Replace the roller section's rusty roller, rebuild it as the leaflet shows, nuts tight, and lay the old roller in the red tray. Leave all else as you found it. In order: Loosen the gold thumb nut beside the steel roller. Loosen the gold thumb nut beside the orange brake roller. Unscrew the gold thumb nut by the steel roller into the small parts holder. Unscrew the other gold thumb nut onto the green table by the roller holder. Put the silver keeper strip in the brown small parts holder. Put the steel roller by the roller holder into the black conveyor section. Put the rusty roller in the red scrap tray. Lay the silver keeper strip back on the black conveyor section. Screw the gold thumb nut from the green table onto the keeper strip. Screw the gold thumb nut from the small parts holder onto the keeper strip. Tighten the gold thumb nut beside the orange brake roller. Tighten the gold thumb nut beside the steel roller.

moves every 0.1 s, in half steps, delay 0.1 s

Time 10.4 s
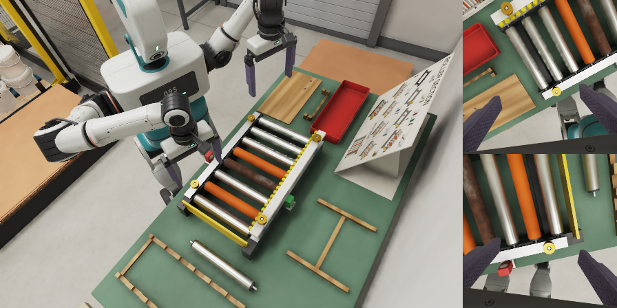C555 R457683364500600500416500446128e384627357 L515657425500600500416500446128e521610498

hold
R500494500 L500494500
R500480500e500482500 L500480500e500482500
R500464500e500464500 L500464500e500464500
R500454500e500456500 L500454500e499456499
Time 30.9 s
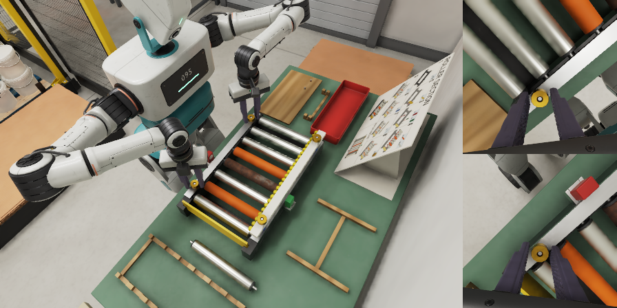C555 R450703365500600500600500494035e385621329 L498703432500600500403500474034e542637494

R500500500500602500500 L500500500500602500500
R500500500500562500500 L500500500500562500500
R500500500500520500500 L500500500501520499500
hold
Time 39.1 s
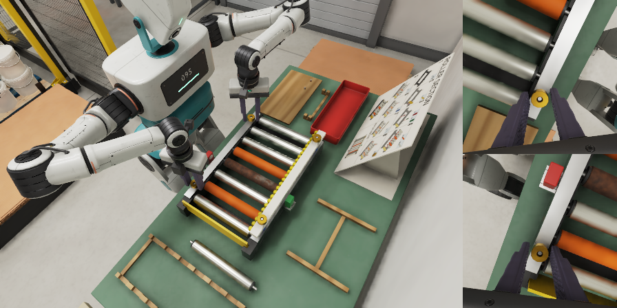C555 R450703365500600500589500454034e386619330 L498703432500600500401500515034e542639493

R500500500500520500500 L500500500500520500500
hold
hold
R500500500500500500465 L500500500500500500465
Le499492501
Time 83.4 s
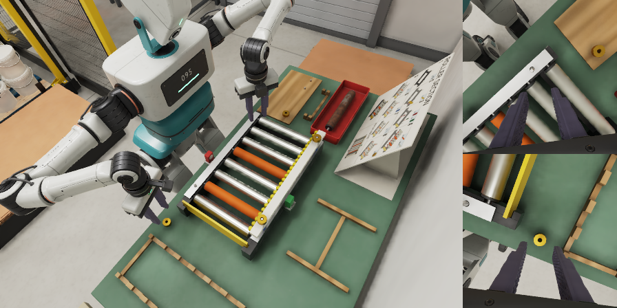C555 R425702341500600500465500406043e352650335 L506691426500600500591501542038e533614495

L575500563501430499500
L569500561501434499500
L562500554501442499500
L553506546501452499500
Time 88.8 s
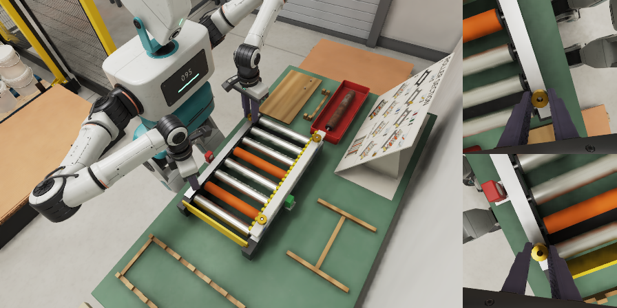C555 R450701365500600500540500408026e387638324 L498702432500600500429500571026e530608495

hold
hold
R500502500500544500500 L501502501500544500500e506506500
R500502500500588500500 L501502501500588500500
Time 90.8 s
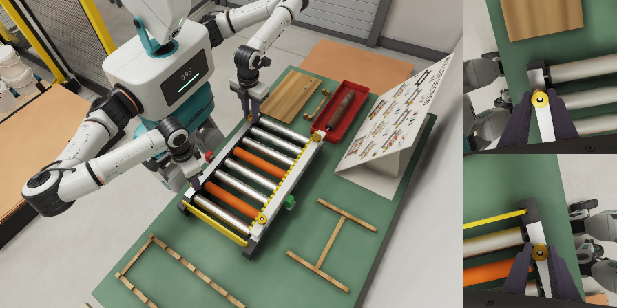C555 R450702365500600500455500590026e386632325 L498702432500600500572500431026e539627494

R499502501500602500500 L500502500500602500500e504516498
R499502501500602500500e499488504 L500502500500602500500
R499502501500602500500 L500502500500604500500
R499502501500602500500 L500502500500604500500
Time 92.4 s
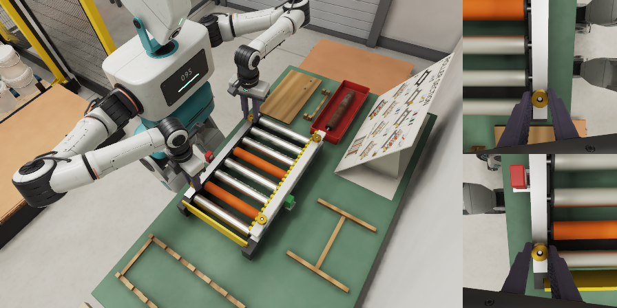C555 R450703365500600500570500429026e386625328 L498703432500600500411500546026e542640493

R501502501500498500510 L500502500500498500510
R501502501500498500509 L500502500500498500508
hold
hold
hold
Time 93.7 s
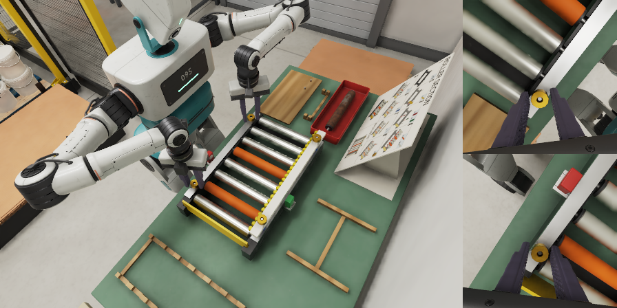C555 R450703365500600500600500494035e386627327 L498703432500600500403500474034e542636493

R500500500500398500500e499506499 L500500500500396500500
R500500500500398500500 L500500500500396500500
R500500500500398500500 L500500500499396501500
R500500500500398500500e500506497 L500500500499398501500e496482504
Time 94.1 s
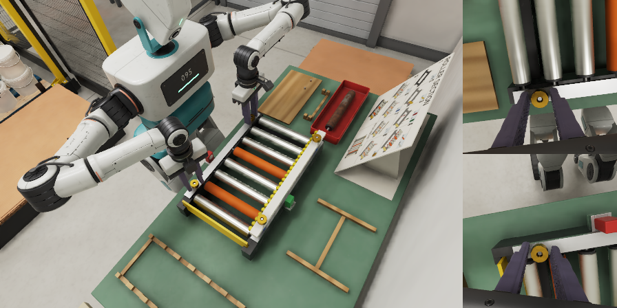C555 R450703365500600500575500566035e386629326 L498703432501600500451500413034e541633493

R500500500500396500500 L500500500500398500500
R500502500500396500500 L500500500500396500500
R500500500500398500500 L500500500499396501500e493482504
R500500500500398500500e500504500 L500500500500396500500
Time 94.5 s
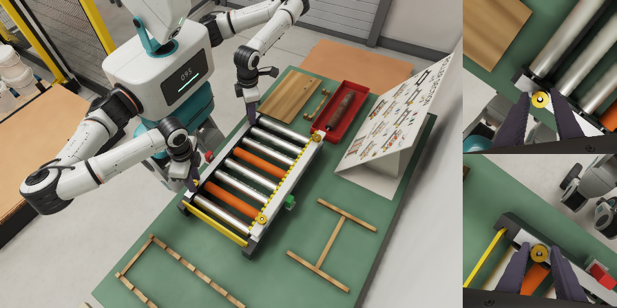C555 R450703365500600500505500600035e386632325 L498703432501600500528500404034e540630494

R500500500500398500500 L500500500500396500500
R500500500500398500500 L500500500500396500500
R500500500501398501500 L500500500500396500500
R500500500500398500500e501502499 L500500500500398500500e492480503
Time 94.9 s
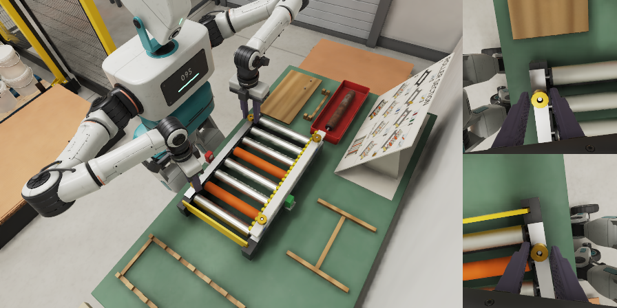C555 R450703365500600500433500574035e386633325 L498703432500600500589500454034e539626494

R500500500500398500500 L500500500500398500500
R500500500500396500500 L499498499500396500500
R500500500500396500500 L500500500500396500500e492476506
R500500500500398500500 L500500500500396500500
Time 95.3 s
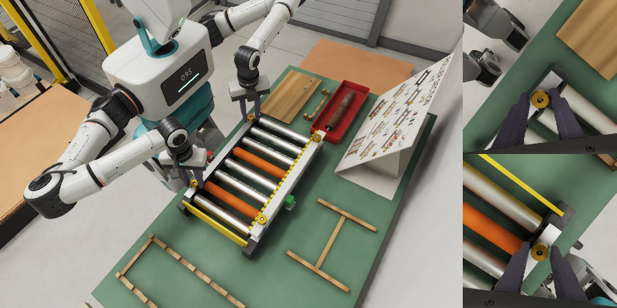C555 R450703365500600500400500504035e386635325 L498703432500600501595500531034e537621494

R500500500499398501500e504502498 L500498500500396500500
R500500500499398501500 L501500499499396499500
R500500500500398500500 L500500500500396500500
R500500500500398500500e500504500 L499500501500398500500e486474500
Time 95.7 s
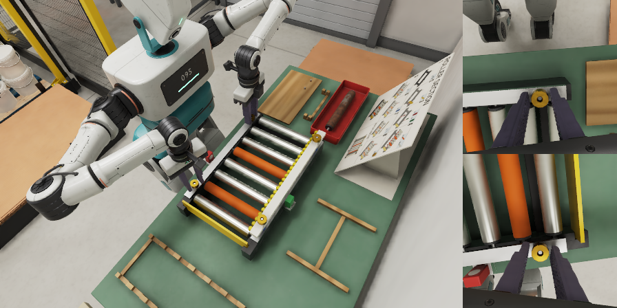C555 R450703365500600500427500432035e387636324 L498703432500600500543500590034e535616495

R500500500500398500500 L500500500500398500500
R500500500500398500500 L500500500500396500500
R500500500500398500500e499504499 L500500500500396500500
R500500500499404501500 L500500500500404500500
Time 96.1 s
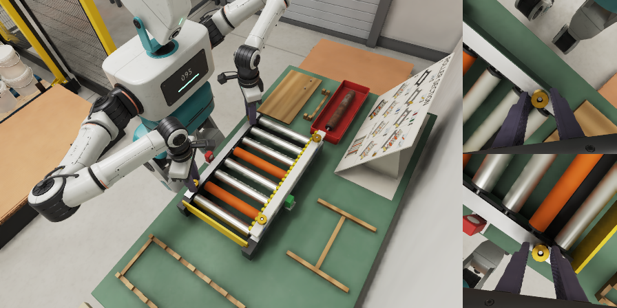C555 R450703365500600500497500400035e387638324 L498703432500600500466500594034e532611495

R500500500499440501500 L500500500500440500500
R500500500500480500500 L500500500
hold
hold
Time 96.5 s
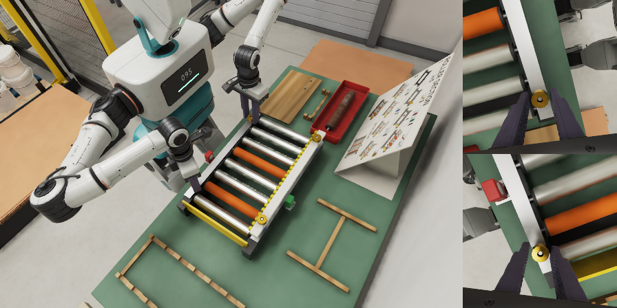C555 R450703365500600500542500409035e387638324 L498703432500600500427500568034e530608495

R500500500500502500465 L500500500500500500465
hold
R500500500500500500500
hold
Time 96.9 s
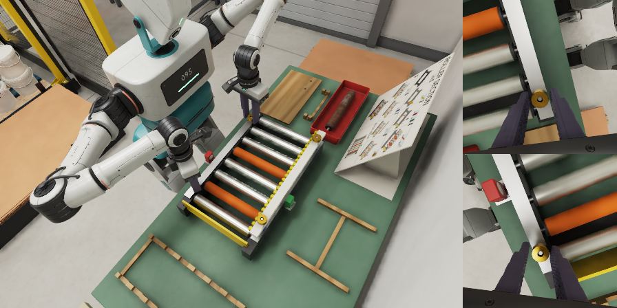C555 R450703365500600500542500409035e387638324 L498703432500600500427500568034e530608495

R500500500
hold
R499500501500524500500 L500500500500524500500
R499500501500566500500 L500500500500566500500e508514500
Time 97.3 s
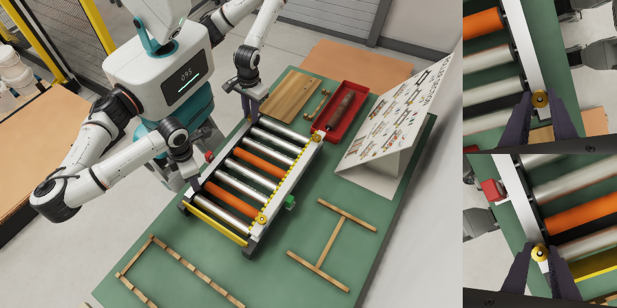C555 R450703365500600500542500409027e387638324 L498703432500600500427500569026e530608495

R499500501500592500500 L500500500500594500500
R499500501500600500500e499490501 L500500500500602500500
R499500501500602500500 L500500500500604500500
R499500501500604500500 L500500500500604500500
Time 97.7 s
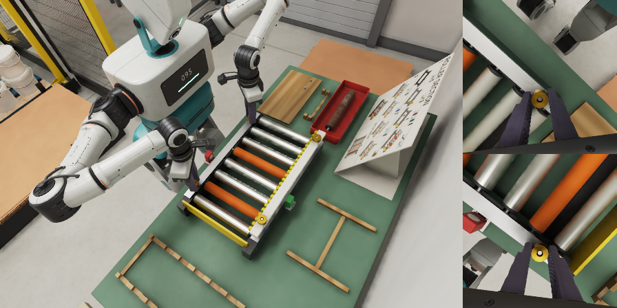C555 R450703365500600500482500402027e387637324 L498703432500600500482500598025e533612495

R499500501500604500500e499492501 L500500500500604500500
R499500501500602500500 L500500500500604500500
R499500501500602500500 L500500500500604500500e507518498
R499500501500604500500 L500500500500604500500
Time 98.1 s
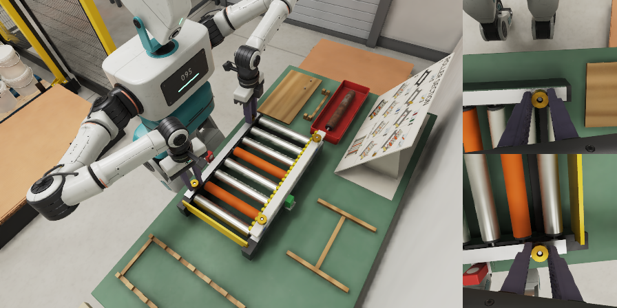C555 R450703365500600500417500444027e387636324 L498703432500600500558500581025e536618495

R500500503500604500500e499490501 L500500500500604500500
R500500503500602500500 L500500500500604500500
R500500503500602500500 L500500500500604500500e507516498
R500500503500602500500 L500500500500604500500
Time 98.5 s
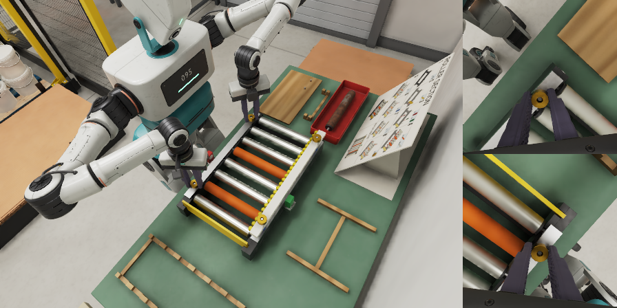C555 R450703365500600500402500519027e387635325 L498703432500600500599500515025e538623495

R500500503499602499500e500488503 L500500500500604500500
R500500503500602500500 L500500500500604500500
R501500501500602500500 L500500500500604500500
R501500501499602499500e497490503 L500500500500604500500e506514497
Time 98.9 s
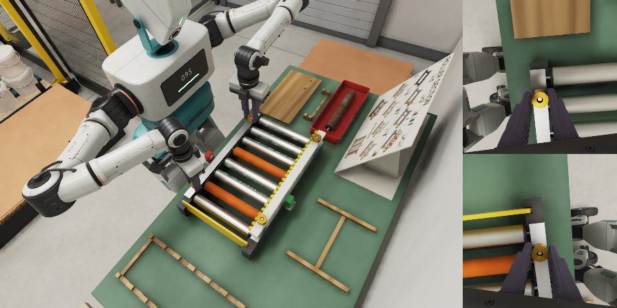C555 R450703365500600500444500583027e387633325 L498703432500600500579500439025e539627494

R501500501499602499500 L500500500500602500500
R501500501500602500500 L500500500500602500500
R501500501499602499500e497490503 L500500500500604500500e506514500
R500500500499602499500 L500500500500604500500
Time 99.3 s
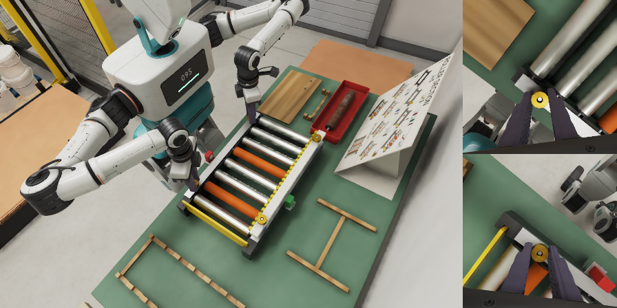C555 R450703365500600500519500598027e386631325 L498703432500600500512500401025e540631494

R500500500500602500500 L500500500500604500500
R500500500500604500500e500488503 L500500500500604500500e503512503
R500500500500604500500 L500500500500604500500
R500500500500602500500 L500500500500604500500
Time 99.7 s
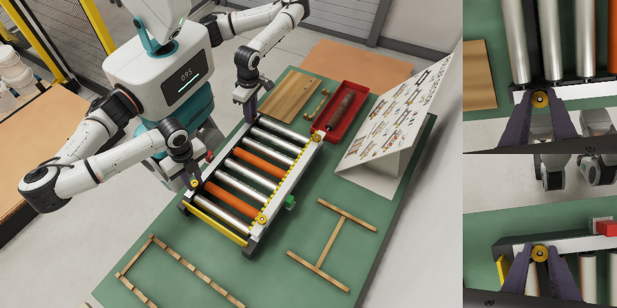C555 R450703365500600500584500555027e386629326 L498703432500600500437500422025e541634493

R500500500500602500500e502490504 L500500500500604500500
R500500500500602500500 L500500500500604500500
R500500500500602500500 L500500500500604500500e501510499
R500500500500602500500 L500500500500604500500
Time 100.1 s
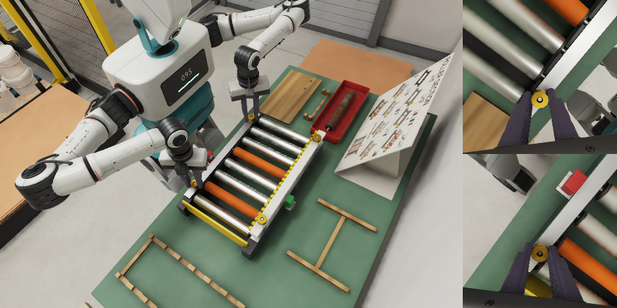C555 R450703365500600500598500480027e386627327 L498703432500600500400500491025e542638493

R500500500500578500500e499488504 L500500500500580500500
R500500500500536500500 L500500500500538500500
hold
hold
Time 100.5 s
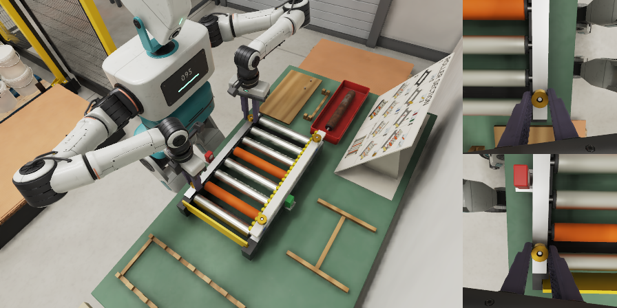C555 R450703365500600500573500431027e386625327 L498703432500600500411500546025e542640493

R500500500500500500510 L500500500500498500510
R500500500500500500508 L500500500500498500509
hold
hold
